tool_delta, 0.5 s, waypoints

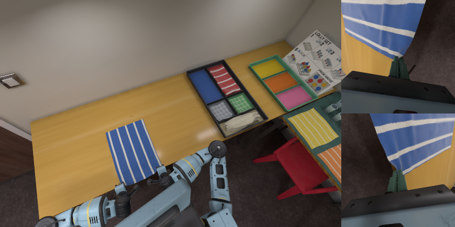R -19 1104 193, -23 83 51, -33 -56 76, 2. L -230 1103 99, -23 83 51, 34 56 -76, 2. Base. Camera 1943, 4 89 46, 100 -4 0

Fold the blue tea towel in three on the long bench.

R500511491507500500498 L500489491493500500498 B500500500
